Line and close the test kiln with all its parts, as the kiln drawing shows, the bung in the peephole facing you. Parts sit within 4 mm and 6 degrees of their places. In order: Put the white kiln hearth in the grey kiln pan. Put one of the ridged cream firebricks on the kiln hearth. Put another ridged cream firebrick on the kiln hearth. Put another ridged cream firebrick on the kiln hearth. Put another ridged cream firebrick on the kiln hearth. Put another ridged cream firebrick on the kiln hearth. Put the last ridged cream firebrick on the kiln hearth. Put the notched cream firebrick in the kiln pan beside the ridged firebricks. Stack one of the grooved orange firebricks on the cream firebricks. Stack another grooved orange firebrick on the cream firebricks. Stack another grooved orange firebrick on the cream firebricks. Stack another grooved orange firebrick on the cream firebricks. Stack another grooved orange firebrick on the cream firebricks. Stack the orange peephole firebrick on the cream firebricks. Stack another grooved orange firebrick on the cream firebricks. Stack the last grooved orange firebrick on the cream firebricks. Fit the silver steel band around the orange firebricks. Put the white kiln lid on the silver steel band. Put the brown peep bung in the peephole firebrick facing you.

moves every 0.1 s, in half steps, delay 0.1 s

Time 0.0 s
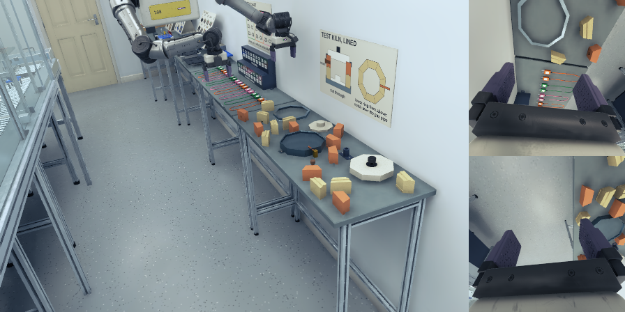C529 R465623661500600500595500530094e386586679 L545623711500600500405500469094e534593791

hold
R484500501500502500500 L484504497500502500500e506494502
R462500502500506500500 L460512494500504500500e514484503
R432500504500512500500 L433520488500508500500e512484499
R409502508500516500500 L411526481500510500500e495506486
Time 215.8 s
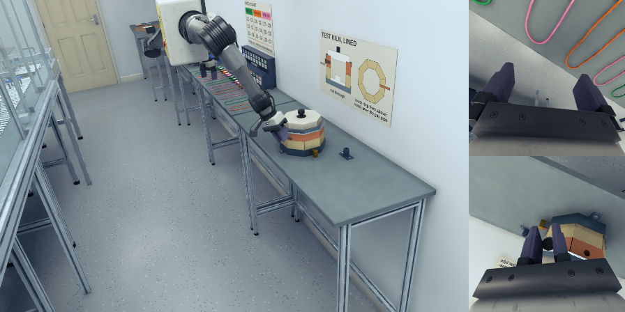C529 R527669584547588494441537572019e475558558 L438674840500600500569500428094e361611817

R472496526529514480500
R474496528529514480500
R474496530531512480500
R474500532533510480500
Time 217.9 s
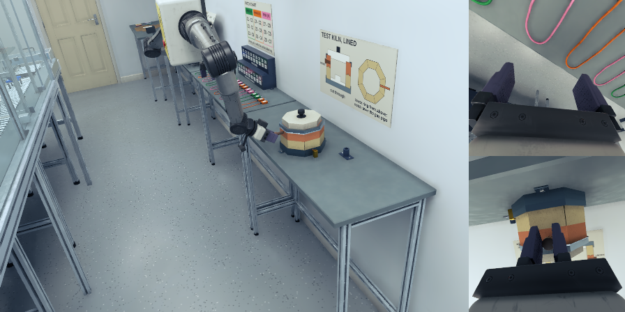C529 R521678604577558526468500595019e476577559 L438674840500600500569500428094e361611817

hold
hold
hold
R510502505
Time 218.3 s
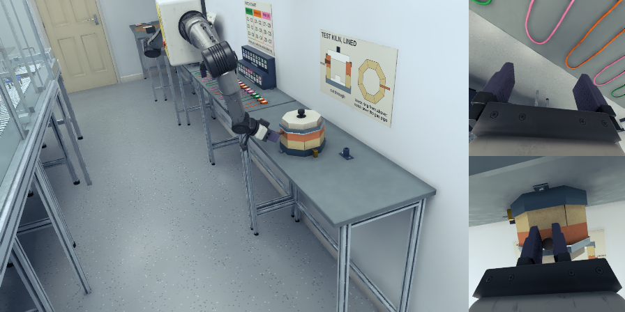C529 R522678604577558526468500595019e476577559 L438674840500600500569500428094e361611817

R518502507
R521502509
R520500507
R516500505
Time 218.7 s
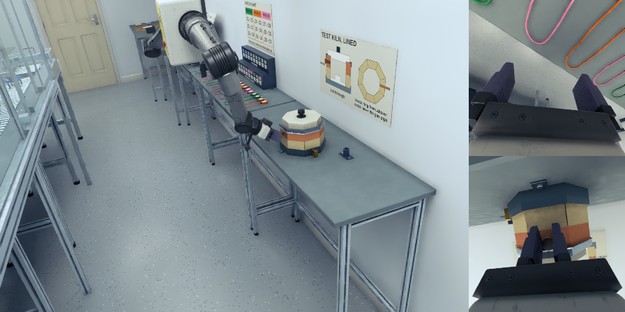C529 R526678606577558526468500595019e476578559 L438674840500600500569500428094e361611817

R514500503
R508500502
hold
hold
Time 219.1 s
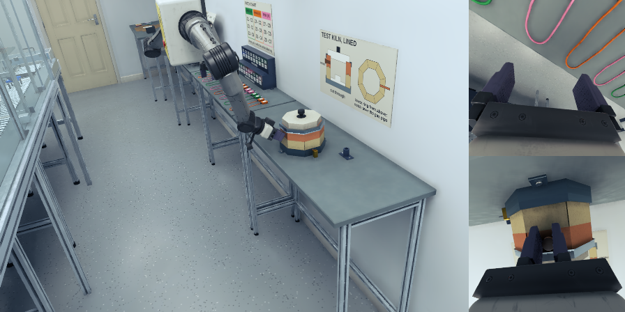C529 R528678606577558526468500595019e477579559 L438674840500600500569500428094e361611817

hold
R500500500500500500515
R500500500500500500513
hold
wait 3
